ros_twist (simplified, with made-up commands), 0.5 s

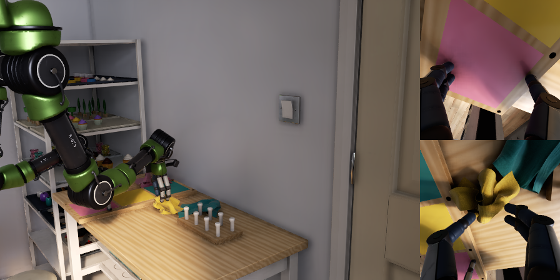R 546 19 845, 7 0 -100, -14 -99 -1, 51, tips 0 -34 145, 12 33 147, -12 33 147. L 349 185 810, 0 1 -100, 37 -93 -1, 126, tips 0 73 144, 12 -69 145, -12 -71 145. Base. Camera -204 -1303 1383, 59 78 -21, 80 -60 -3

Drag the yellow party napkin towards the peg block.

right_twist: {linear: {x: 0.040, y: 0.081, z: 0.048}, angular: {x: -0.01, y: 0.11, z: -0.01}}
right_gripper: {position: 0.051}
right_thumb: {thumb_x: 0.000, thumb_y: 0.000, thumb_z: 0.000}
right_index: {index_x: 0.000, index_y: 0.000, index_z: 0.000}
right_middle: {middle_x: 0.000, middle_y: 0.000, middle_z: 0.000}
left_twist: {linear: {x: 0.000, y: 0.000, z: 0.000}, angular: {x: 0.00, y: 0.00, z: 0.00}}
left_gripper: {position: 0.111}
left_thumb: {thumb_x: 0.000, thumb_y: 0.000, thumb_z: 0.000}
left_index: {index_x: 0.000, index_y: 0.000, index_z: 0.000}
left_middle: {middle_x: 0.000, middle_y: 0.000, middle_z: 0.000}
cmd_vel: {linear: {x: 0.000, y: 0.000}, angular: {z: 0.000}}
